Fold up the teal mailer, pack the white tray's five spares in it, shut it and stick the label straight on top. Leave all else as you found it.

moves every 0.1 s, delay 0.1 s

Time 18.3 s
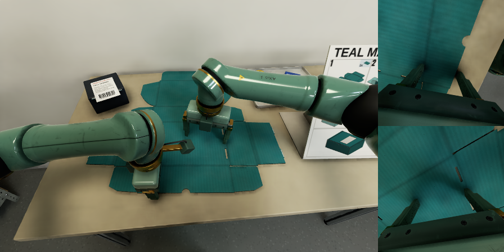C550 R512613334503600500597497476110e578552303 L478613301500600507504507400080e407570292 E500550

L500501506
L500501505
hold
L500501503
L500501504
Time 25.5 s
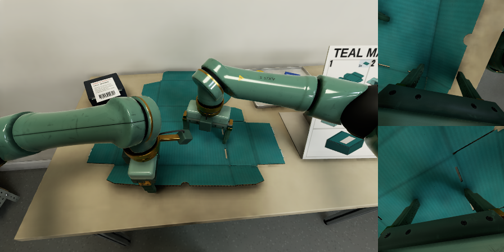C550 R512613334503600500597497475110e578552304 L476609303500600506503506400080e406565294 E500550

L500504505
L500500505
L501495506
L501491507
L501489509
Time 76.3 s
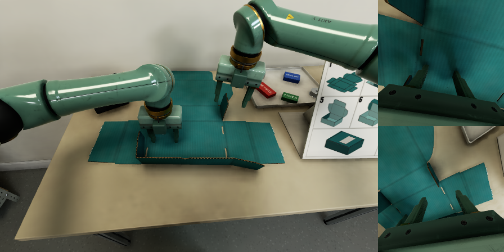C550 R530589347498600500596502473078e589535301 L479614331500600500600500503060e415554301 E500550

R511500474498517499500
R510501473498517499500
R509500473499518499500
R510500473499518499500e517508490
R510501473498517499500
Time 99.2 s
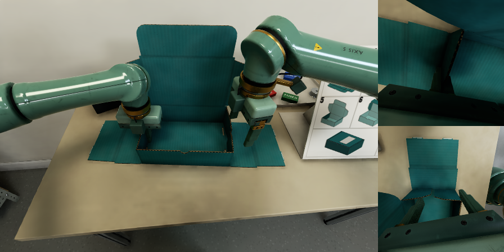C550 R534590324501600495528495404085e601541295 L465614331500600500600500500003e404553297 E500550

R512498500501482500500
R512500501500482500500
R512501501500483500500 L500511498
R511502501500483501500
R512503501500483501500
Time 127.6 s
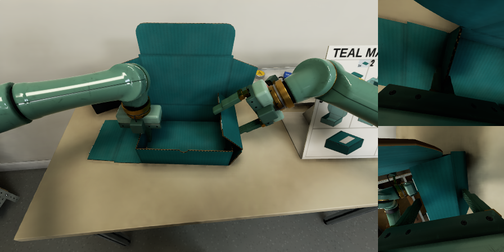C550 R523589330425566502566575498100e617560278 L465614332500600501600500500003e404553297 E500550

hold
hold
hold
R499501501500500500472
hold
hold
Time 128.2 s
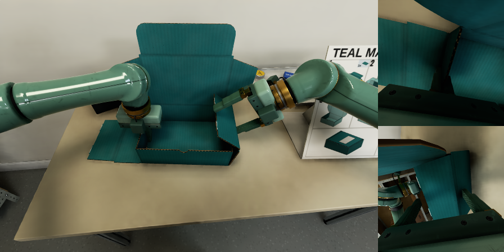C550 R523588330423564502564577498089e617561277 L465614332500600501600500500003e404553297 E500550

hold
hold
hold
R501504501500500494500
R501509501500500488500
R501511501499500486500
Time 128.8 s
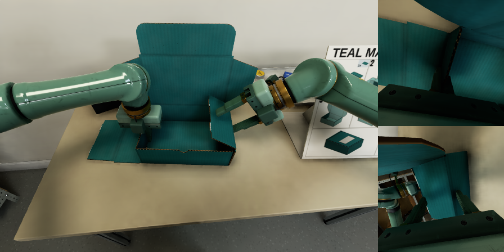C550 R523589330427568502568573498072e617560278 L465614332500600501600500500003e404553297 E500550

R502510501499500486500
R502507501500500491500
R501503501500500496500
R500501501
hold
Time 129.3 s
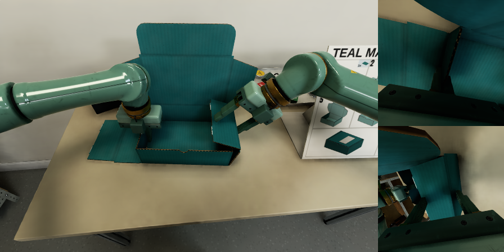C550 R524593330439579501579561498072e614556282 L465614332500600501600500500003e404553297 E500550

R499501501500500500476
R499501501500500498500
R499502501500500496500
R498504501499500491500
R498506500499500487500
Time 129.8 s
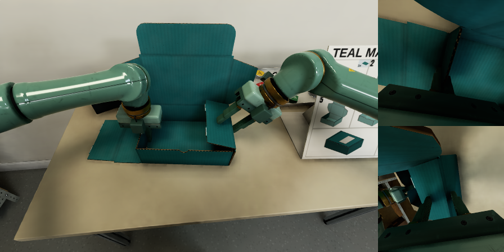C550 R524593330443582502582557498048e613555283 L465614332500600501600500500003e404553297 E500550

R498505501500500491500
hold
R500501501499500499500
hold
hold
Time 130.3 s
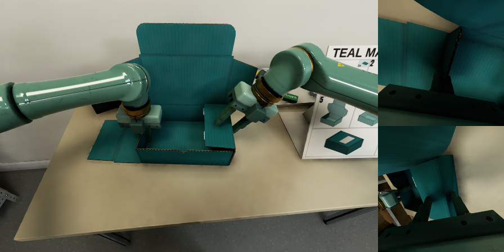C550 R524595330452588501588548498048e610552287 L465614332500600501600500500003e404553297 E500550

R499501501500500499500
R499504501500500496500
R498506501500500492500
R498506501500500489500
R499506501499500490500
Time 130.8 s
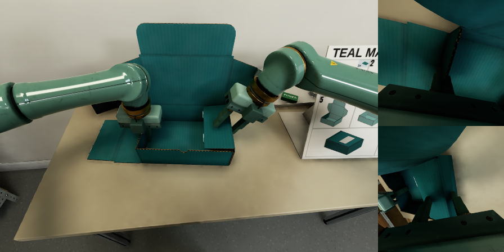C550 R523596330460592501592540498048e608551289 L465614332500600501600500500003e404553297 E500550

R499507501499500491500
R499507501500500491500
R499506501500500491500
R499506501499500492500
R499507501499500492500
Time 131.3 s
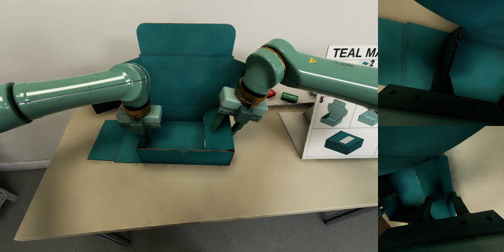C550 R523599330476597500597524497048e602547294 L465614332500600501600500500003e404553297 E500550

R500507501500500492500
R500507501500500493500
R501507501500500493500
R501507502500500493500
R501507502499500494500
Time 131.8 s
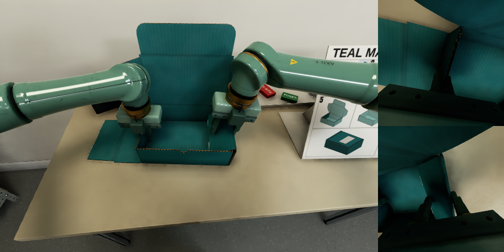C550 R523602330489599500599511497048e596544298 L465614332500600501600500500003e404553297 E500550

R502507501499500494500
R503507501500500494500
R503506501500500495500
R503506501500500496500
R504506501500500497500
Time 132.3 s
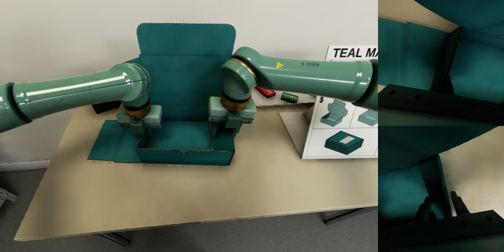C550 R524606330499600500600501497048e592543300 L465614332500600501600500500003e404553297 E500550

R504506500500500497500
R504505500
R504505500
R504506501
R504506501
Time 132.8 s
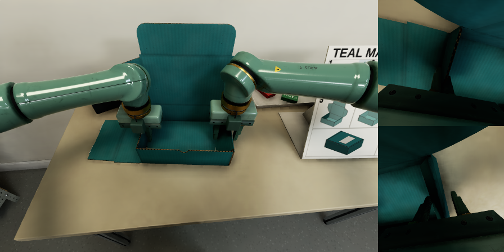C550 R526608330502600500600498497048e592543300 L465614332500600501600500500003e404553297 E500550

R503505501499500499500
hold
hold
hold
R501502500500500499460
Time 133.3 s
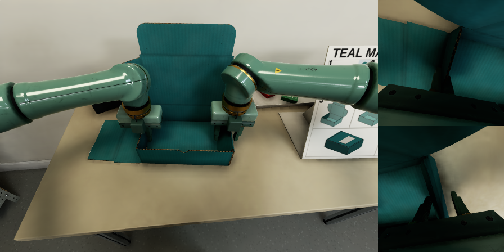C550 R527609330502600500600498497048e593543300 L465614332500600501600500500003e404553297 E500550

R502503500500500499460
R503502501500500499465
R501500501500500500500
hold
hold
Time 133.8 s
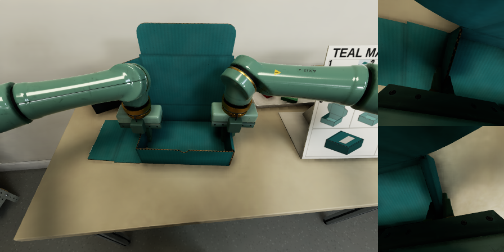C550 R527610330503600500600497497009e592543300 L465614332500600501600500500003e404553297 E500550

hold
hold
R499499501
hold
hold
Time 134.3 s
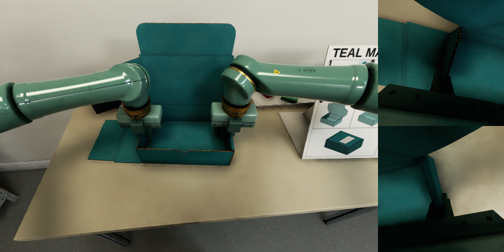C550 R527609330504600500600496497008e592543300 L465614332500600501600500500003e404553297 E500550

hold
R499501501500500501506
R500505500
R500509500
R500512500
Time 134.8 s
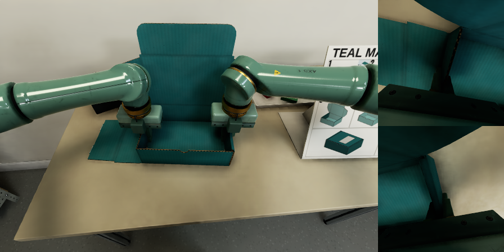C550 R527610330503600500600497497009e592544300 L465614332500600501600500500003e404553297 E500550

R500516500
R500518500499500501506
R500516500 L498512499
R500514500
R500514500
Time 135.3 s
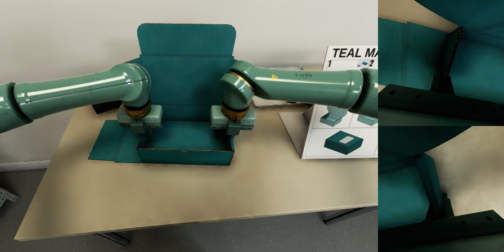C550 R527613330503600500600497497009e592545300 L465614332500600501600500500003e404553297 E500550

R500514500
R500514500
R500516500
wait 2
R500515500501500500508
R500513500504500500500
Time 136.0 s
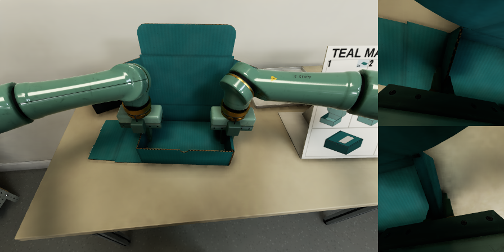C549 R527614331503600500600497497009e592546300 L465614333500600501600500500003e404553297 E500550

R500512500507500500500
R500512500511500501500
R500513500512500500500
R500513500512500500508
R500513500511499500500
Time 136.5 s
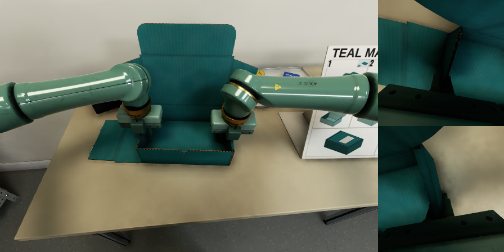C550 R527613331503599514600497497009e594545299 L465614332500600501600500500003e404553297 E500550

R500514500509499500500
R500514500507500500500
R500513500506500500500
R500513500507499500500
R500513500507499500500
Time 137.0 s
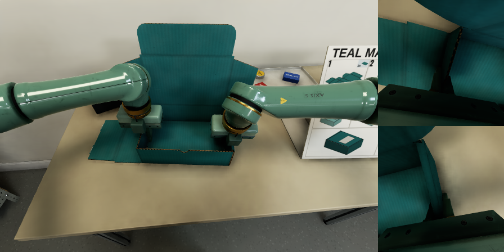C550 R527613330504596526600497496009e596545298 L465614332500600501600500500003e404553297 E500550

R500513500507500500500
R500513500507500500500
hold
hold
R500513500
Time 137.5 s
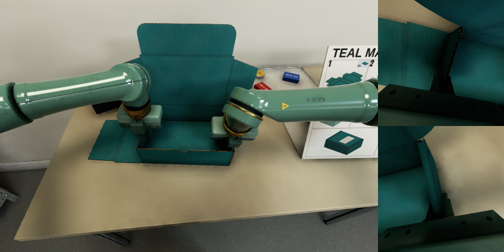C550 R527613330504595531600497496009e596545298 L465614332500600501600500500003e404553297 E500550

hold
hold
hold
hold
hold
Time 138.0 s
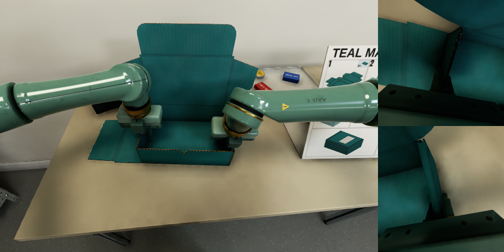C550 R527613330504595531600497496009e596545298 L465614332500600501600500500003e404553297 E500550

R500509500504499500514
R500506500504499500504
R500504501
R501501501
L498511499
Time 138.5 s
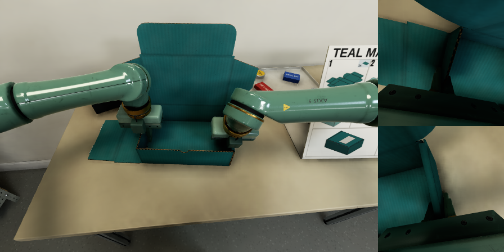C550 R527612330503595532600498496013e597545297 L465614332500600501600500500003e404553297 E500550

hold
R500505500
R500507500
R500508499
R500509499 L498512499
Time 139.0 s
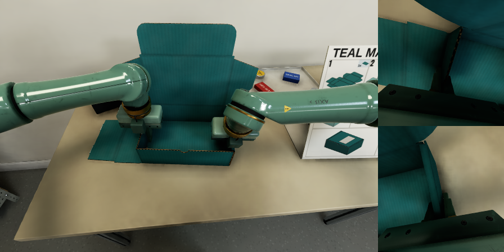C550 R527612330503594534600498497013e597545297 L465614332500600501600500500003e404553297 E500550

hold
hold
R501508500502500499497
hold
R501510500502500499497
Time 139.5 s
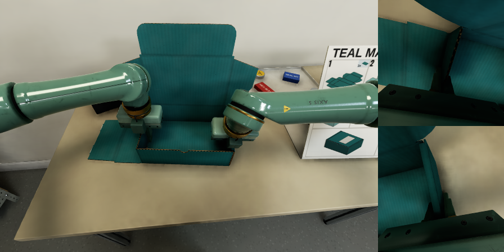C550 R527613330503594533600498497011e597545297 L465614332500600501600500500003e404553297 E500550

hold
R500511500
hold
hold
hold
L498507499499500500540
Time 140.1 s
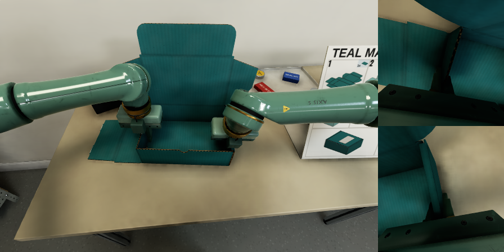C550 R527613331503594533600498497009e597545298 L465614332500600501600500500003e404553297 E500550

L498501499500500500540
L497493500500500500540
R500510500 L498483502500500499540
L497473502499500499539
L495466501
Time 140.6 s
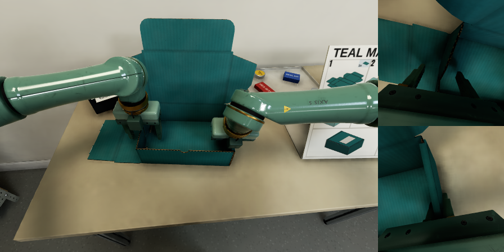C550 R527612330504594533600497497009e597545297 L464607332500600500600500500085e402548297 E500550

L488465502
L480470502499500499500
L471483501499500498500
L465495501
L463506500
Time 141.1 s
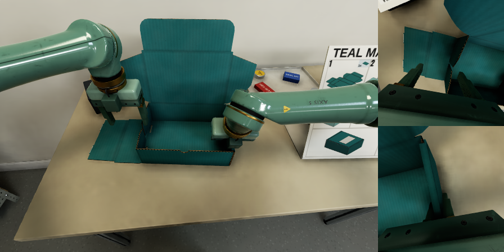C550 R527613330504594533600497497009e597545297 L454594332503600500600497500085e395541293 E500550

L465513500500500499500
L467520501
L471526502500500499500
L478530502
L486530502
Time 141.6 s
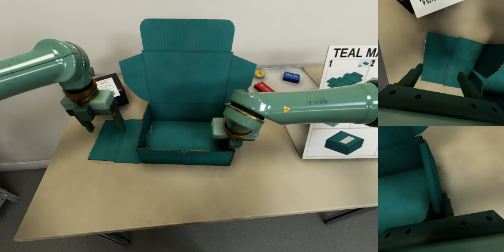C550 R527613330504594533600497497009e597545297 L435605332505600500600495500085e383548282 E500550

L493525501
L498517500
L500509500
hold
hold
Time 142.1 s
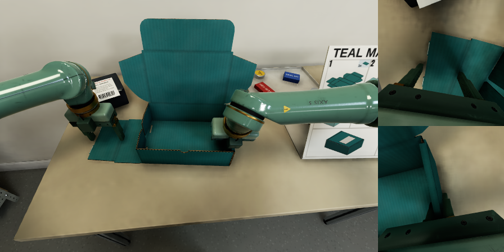C550 R527613330504594533600497497009e597545297 L433613333504600500600496500085e383551281 E500550

hold
hold
hold
L500501501
L500501502
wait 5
L501502501
hold
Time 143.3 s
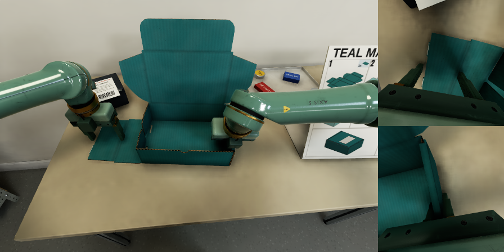C550 R527613330504594533600497497009e597545297 L434614333504600500600496500085e383552281 E500550

L500502500
L500502500
L500503500
L500500501
L500500500
hold
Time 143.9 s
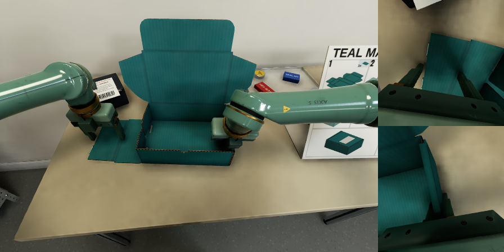C550 R527613330504594533600497497009e597545297 L434614333504600500600496500085e383552281 E500550

hold
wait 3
L502501500
L505501500
L507501500
L507501501
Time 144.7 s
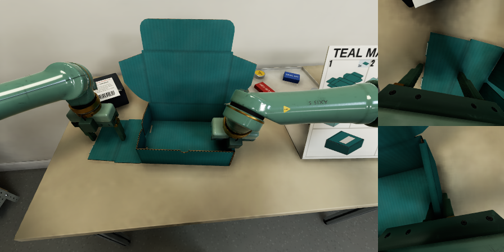C550 R527613330504594533600497497009e597545297 L435614333504600500600496500085e384552282 E500550

hold
hold
L503500500
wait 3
L504499500
L505497500
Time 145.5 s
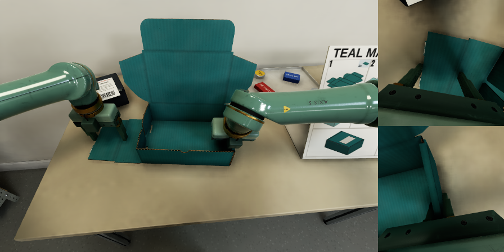C550 R528613330504594533600497496009e597545297 L435614333503600500600497500086e384552282 E500550

L505496500
L505495500
L506494500
L506493500
L507493500
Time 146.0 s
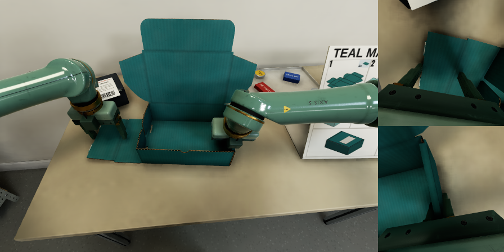C550 R528613330504594533600497496009e597545297 L436611333503600500600497500087e384550283 E500550

L507493500
L507493500
L507493500
L507493500
L508493500
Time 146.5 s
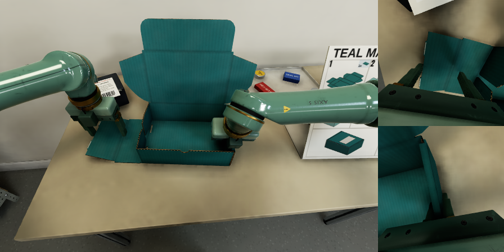C550 R528613330504594533600497496009e597545297 L437608333503600500600497500087e385549283 E500550

L508493500
L507495500
L505498500
hold
hold
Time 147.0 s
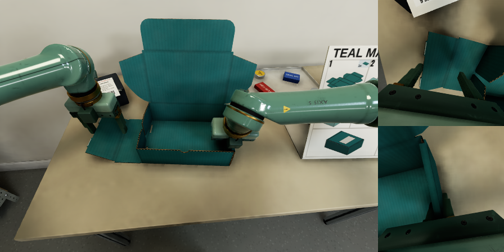C550 R528613330504594533600497496009e597545297 L438605333503600500600497500086e385547284 E500550

L505500500
L507498500
L508496500
L509495500
L509495500
L510495500
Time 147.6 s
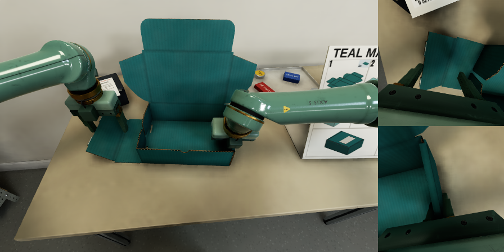C550 R528613330504594533600497496009e597545297 L439603333503600500600497500086e386546285 E500550

L511495500
L511495500
L510496500
L510496500
L510496500
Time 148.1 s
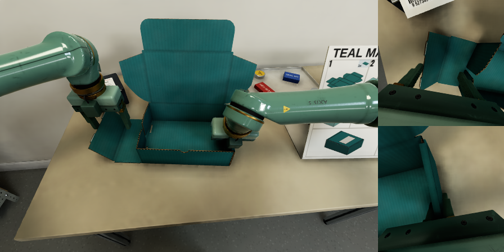C550 R527613330504594533600497496009e597545297 L443599333503600500600497500086e388544287 E500550

L510496500
L509497500
L506499500
hold
hold
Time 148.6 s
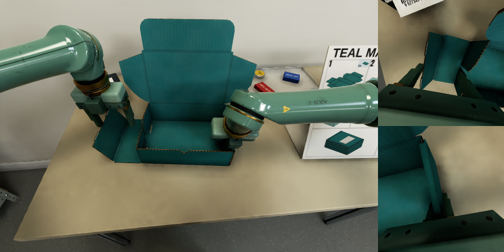C550 R527613330504594533600497496009e597545297 L446597333503600500600497500086e389543288 E500550

L506501500499500498500
L510501500499500497500
L514502500499500496500
L517503499500500496500
L519505499
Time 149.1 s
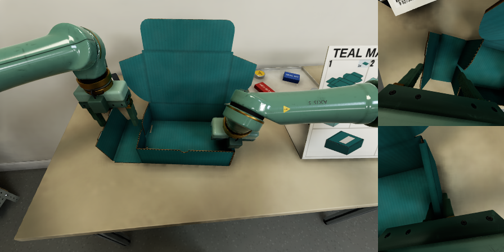C550 R527613331504594533600497496009e597545298 L450595333506600500600494500086e391542290 E500550

L520507499
L519511499499500498500
L517515499499500499500
L515519500499500500500
L513522500499500500500
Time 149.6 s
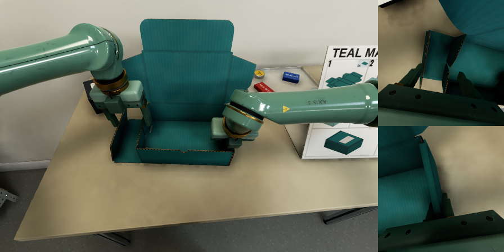C550 R527613331504594533600498496009e596545298 L459596332505600500600495500084e396542294 E500550

L511524500499500500500
L508524500
L505515501500500498500
hold
R500509500 L501500500
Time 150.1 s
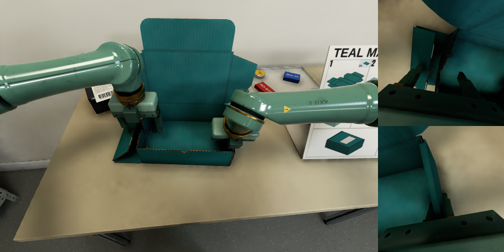C550 R528612330504594533600497496009e597545297 L465604332503600499600497500085e402546297 E500550

hold
hold
L498499500500500500515
R500510500 L494497500
L488498500
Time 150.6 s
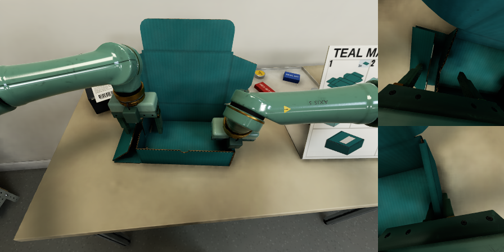C550 R527613330504594533600497496009e597545297 L464603332503600500600497500100e401546296 E500550

L484501500
L482506501
L484511501
L488515501
L492518501
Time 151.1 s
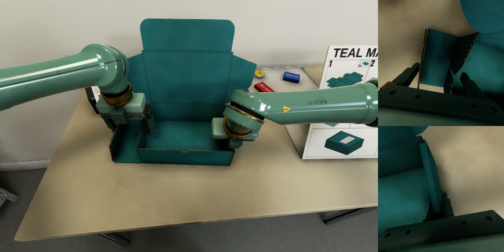C550 R527613330504594533600497496009e597545297 L456606332503600500600497500100e395548292 E500550

L497517501
L499514501
L500508501
hold
hold
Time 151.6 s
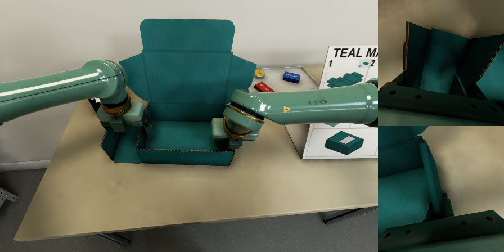C550 R527613330504594533600497496009e597545297 L454613332504600500600496500100e395551291 E500550

L500501500
L500502500
L501503501
L501503501
hold
L500502500
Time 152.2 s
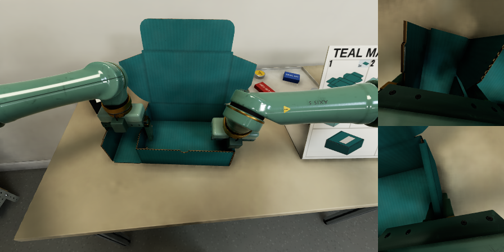C550 R527613330504594533600497496009e597545297 L454614332504600500600496500100e395552291 E500550

hold
L501502501
L501502501
L500500500
hold
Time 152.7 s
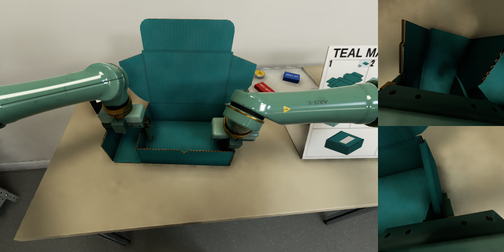C550 R527613330504594533600497496009e597545297 L454614332503600500600497500100e395552291 E500550

L500500501
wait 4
L503501500
L505501500
L506501500
hold
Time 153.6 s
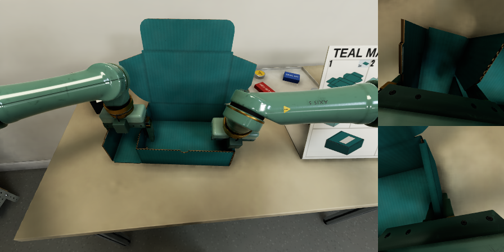C550 R527613330504594533600497496009e597545297 L455614332503600500600497500101e396552292 E500550

hold
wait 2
L504499500
L504498500
L505497500
L505496500
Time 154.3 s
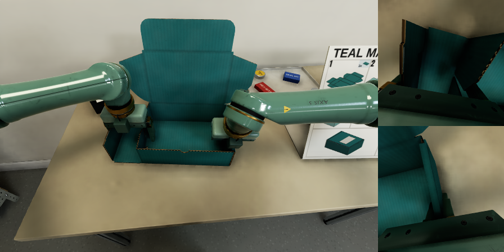C550 R528613330504594533600497496009e597545297 L456614332503600500600497500102e396552292 E500550

L505495500
L505494500
L506493500
L506493500
L506493500
